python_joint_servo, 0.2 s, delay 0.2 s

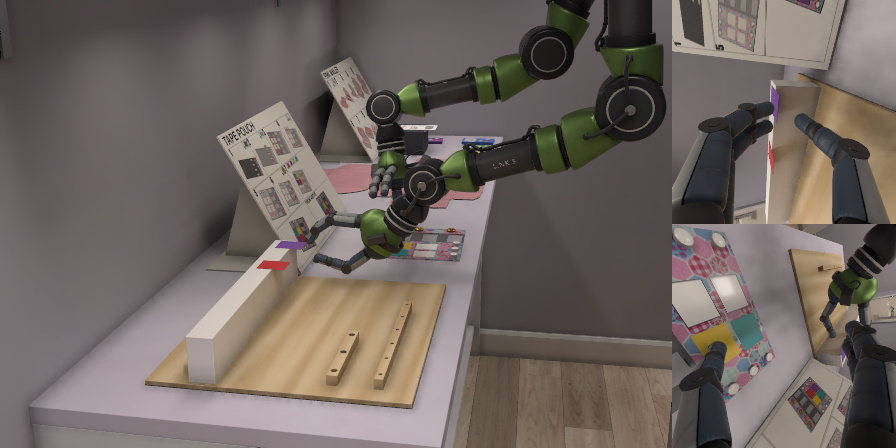R joints -18 21 57 14 -87 -81, 495 57 82, -24 77 -59, 8 63 78, 126, tips 0 -75 146, 12 74 147, -12 74 147. L joints 6 -12 85 -5 -38 8, 545 287 77, 95 18 -26, -26 -5 -96, 23, tips 0 20 146, 12 -19 146, -12 -19 146. Torso joints 777. Base. Camera -81 1583 562, 40 -87 -29, -91 -41 -3
right.servo_j([-0.308, 0.362, 0.992, 0.251, -1.524, -1.413])
right.gripper.move(0.126)
right.move_thumb(0.000, -0.075, 0.146)
right.move_index(0.012, 0.074, 0.147)
right.move_middle(-0.012, 0.074, 0.147)
left.servo_j([0.105, -0.216, 1.482, -0.079, -0.661, 0.137])
left.gripper.move(0.023)
left.move_thumb(0.000, 0.020, 0.146)
left.move_index(0.012, -0.019, 0.146)
left.move_middle(-0.012, -0.019, 0.146)
torso.move(0.777)
base.move(0.000, 0.000, 0.000)

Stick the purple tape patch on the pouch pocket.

right.servo_j([-0.309, 0.324, 1.011, 0.257, -1.506, -1.418])
right.move_thumb(0.000, -0.076, 0.146)
right.move_index(0.012, 0.073, 0.146)
right.move_middle(-0.012, 0.073, 0.146)
left.servo_j([0.105, -0.216, 1.481, -0.078, -0.661, 0.136])
